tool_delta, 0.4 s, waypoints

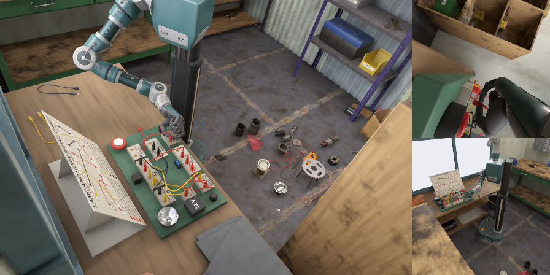R -15 936 821, -15 29 -95, 98 -9 -18, 0, tips 20 35 107, 22 55 108, 7 45 63, -10 43 56, -22 42 50. Base. Camera 1791, 10 74 67, 99 -14 0

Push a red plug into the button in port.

R502500501500501500499t501509496i499492495m500500500r501499500l500500500 B500500500
